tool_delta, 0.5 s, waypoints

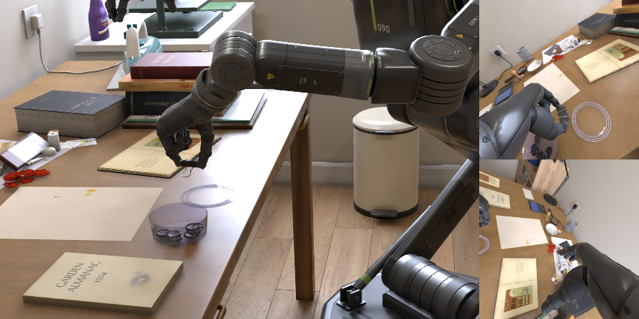R -199 268 1555, 0 100 0, -84 0 -54, 96, tips 15 -12 123, 21 106 124, 4 106 125, -13 107 122, -28 104 102. L -111 468 1250, 3 98 19, 95 3 -32, 14, tips 15 -27 124, 15 -67 126, 7 -45 62, -10 -42 56, -22 -41 51. Camera 1306, -2 35 94, 100 6 0

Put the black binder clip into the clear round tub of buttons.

R500500500 L419505496517517432486t501490498i501510498m500500500r500501500l501501501
